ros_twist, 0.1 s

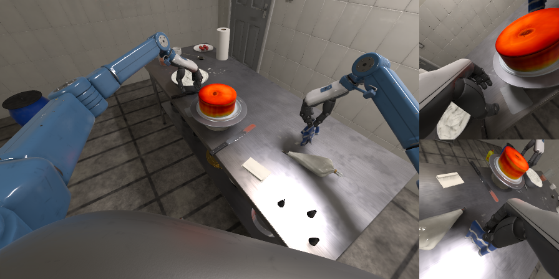R 804 -314 125, -6 -20 -98, 17 96 -21, 0, tips 21 56 177, 31 74 179, 6 73 178, -18 70 172, -39 73 155. L 948 331 133, 0 0 -100, -61 79 0, 60, tips 21 -26 177, 30 -107 178, 6 -107 178, -18 -108 172, -39 -110 155. Camera 137 18 652, 65 16 -75, 23 -97 0

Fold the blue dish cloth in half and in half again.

right_twist: {linear: {x: 0.037, y: 0.106, z: -0.049}, angular: {x: -0.33, y: 0.09, z: -0.01}}
right_gripper: {position: 0.000}
right_thumb: {thumb_x: 0.000, thumb_y: 0.000, thumb_z: 0.000}
right_index: {index_x: 0.000, index_y: 0.000, index_z: 0.000}
right_middle: {middle_x: 0.000, middle_y: 0.000, middle_z: 0.000}
right_ring: {ring_x: 0.000, ring_y: 0.000, ring_z: 0.000}
right_little: {little_x: 0.000, little_y: 0.000, little_z: 0.000}
left_twist: {linear: {x: 0.002, y: 0.006, z: -0.001}, angular: {x: 0.00, y: 0.00, z: 0.00}}
left_gripper: {position: 0.060}
left_thumb: {thumb_x: 0.000, thumb_y: 0.000, thumb_z: 0.000}
left_index: {index_x: 0.000, index_y: 0.000, index_z: 0.000}
left_middle: {middle_x: 0.000, middle_y: 0.000, middle_z: 0.000}
left_ring: {ring_x: 0.000, ring_y: 0.000, ring_z: 0.000}
left_little: {little_x: 0.000, little_y: 0.000, little_z: 0.000}
